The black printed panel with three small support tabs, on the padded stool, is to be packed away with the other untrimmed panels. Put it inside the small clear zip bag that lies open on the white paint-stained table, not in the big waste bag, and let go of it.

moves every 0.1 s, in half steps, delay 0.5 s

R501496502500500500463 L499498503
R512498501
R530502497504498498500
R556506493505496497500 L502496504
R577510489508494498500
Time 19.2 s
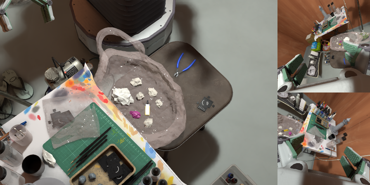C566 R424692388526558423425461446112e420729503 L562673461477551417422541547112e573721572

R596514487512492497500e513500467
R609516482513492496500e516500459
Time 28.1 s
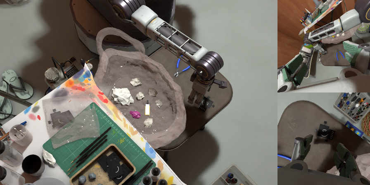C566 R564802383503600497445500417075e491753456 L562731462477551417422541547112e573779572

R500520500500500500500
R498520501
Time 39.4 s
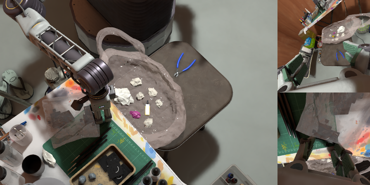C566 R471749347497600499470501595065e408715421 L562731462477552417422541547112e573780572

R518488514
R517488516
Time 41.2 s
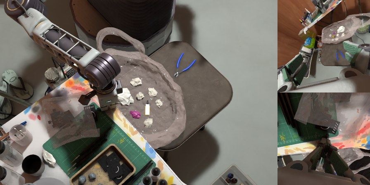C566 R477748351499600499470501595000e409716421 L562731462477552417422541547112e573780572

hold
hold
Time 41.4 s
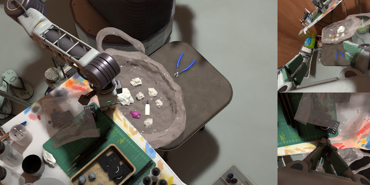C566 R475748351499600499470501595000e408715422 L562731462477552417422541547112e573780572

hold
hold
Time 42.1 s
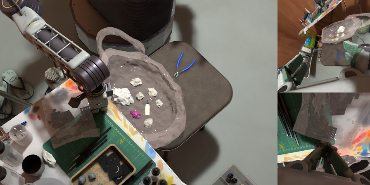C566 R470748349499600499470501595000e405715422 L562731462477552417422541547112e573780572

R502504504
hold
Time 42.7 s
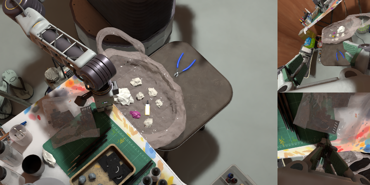C566 R474749350499600499470501595000e408716422 L562731462477552417422541547112e573780572

R482494500
R480496496
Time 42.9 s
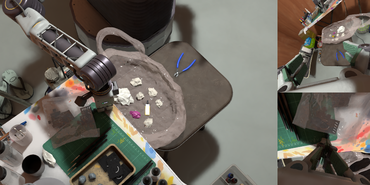C566 R474749350499600499470501595000e408716422 L562731462477552417422541547112e573780572

R481496498
R488496499
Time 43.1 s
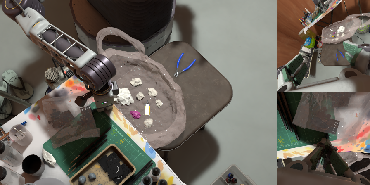C566 R474749351499600499470501595000e406716422 L562731462477552417422541547112e573780572

hold
hold
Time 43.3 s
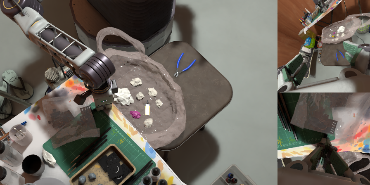C566 R472749351499600499470501595000e405715423 L562731462477552417422541547112e573780572

hold
R515492508
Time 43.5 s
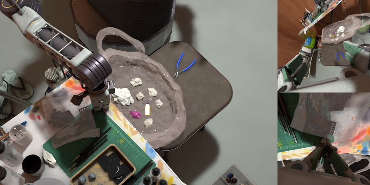C566 R470749351499600499470501595000e404715423 L562731462477552417422541547112e573780572

R532486511
R543474515
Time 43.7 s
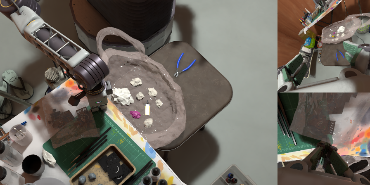C566 R469749350499600499470501595000e404715423 L562731462477552417422541547112e573780572

R549464518499500503540e536494487
R559450525493500512540e551488482
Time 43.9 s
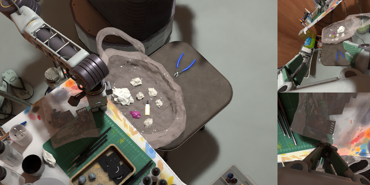C566 R469749350499600499470501595000e404715423 L562731462477552417422541547112e573780572

R568442529484500521540e559482480
R576438532468500525540e551470482
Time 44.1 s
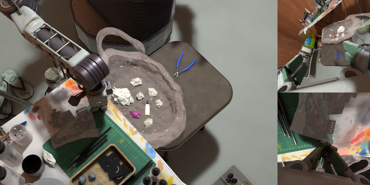C566 R471748351499600499470501595000e406715422 L562731462477552417422541547112e573780572

R575438530452498521540e534466488
R565446528451496508540e511468495
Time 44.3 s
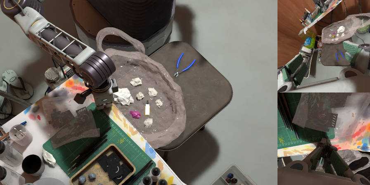C566 R476745353499600499470501595000e409715421 L562731461477552417422541547112e573780572

R552458524456496497540
R534472515470496493526
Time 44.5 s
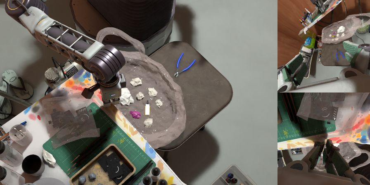C566 R481742354495600497470501595016e412714420 L562731461477552417422541547112e572779572

R523480511480496492500
R512488505
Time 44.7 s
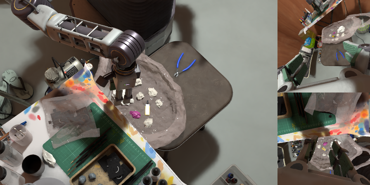C566 R489736358486598486470509595054e417711418 L562731461477552417422541547112e573780572

R504494505497500499500
R501496502
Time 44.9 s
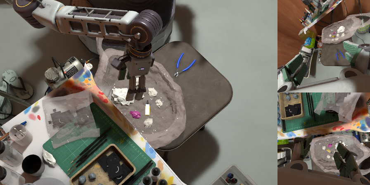C566 R498729361482591463468530590095e418706418 L562731462477552417422541547112e573780572

hold
hold
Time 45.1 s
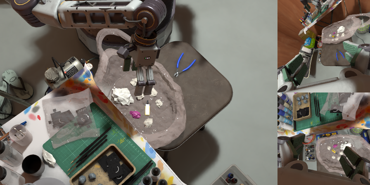C566 R500727362485588455468538587111e418707418 L562731462477552417422541547112e573780572

hold
hold
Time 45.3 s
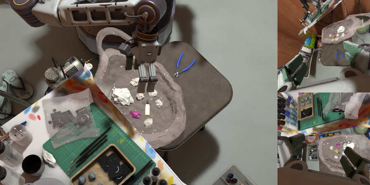C566 R502726363487587452468542585112e418707418 L562731462477552417422541547112e573780572

hold
hold
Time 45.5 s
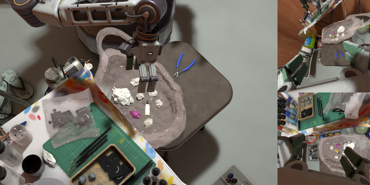C566 R502726363487586452468542585112e418707418 L562731462477552417422541547112e573780572

hold
hold
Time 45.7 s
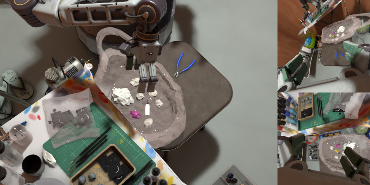C566 R502726363487587452468542585112e418707418 L562731462477552417422541547112e573780572

hold
hold
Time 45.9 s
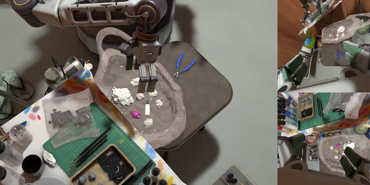C566 R502726363487587452468542585112e418707418 L562731462477552417422541547112e573780572

hold
hold
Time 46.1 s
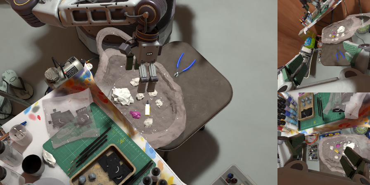C566 R502726363487587452468542585112e418707418 L562731462477552417422541547112e573780572

done
